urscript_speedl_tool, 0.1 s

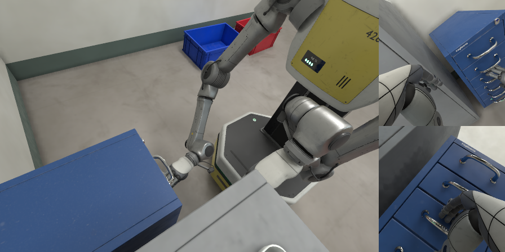R 12 807 293, -55 64 -54, -46 -77 -45, 67, tips 12 9 134, 25 93 136, 7 92 135, -11 93 131. L 232 516 210, 0 100 0, 83 0 56, 104, tips 9 10 133, 25 -112 135, 6 -113 135, -11 -113 131. Camera 1160, 10 79 61, 99 -13 0

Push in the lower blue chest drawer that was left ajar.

speedl(in_tool([0.000, 0.000, 0.000, 0.00, 0.00, 0.00]), a=5) # right
rq_move(89) # right
set_thumb([0.000, 0.000, 0.000]) # right
set_index([0.000, 0.000, 0.000]) # right
set_middle([0.000, 0.000, 0.000]) # right
set_ring([0.000, 0.000, 0.000]) # right
speedl(in_tool([0.000, 0.000, 0.000, 0.00, 0.00, 0.00]), a=5) # left
rq_move(0) # left
set_thumb([0.000, 0.000, 0.000]) # left
set_index([0.000, 0.000, 0.000]) # left
set_middle([0.000, 0.000, 0.000]) # left
set_ring([0.000, 0.000, 0.000]) # left
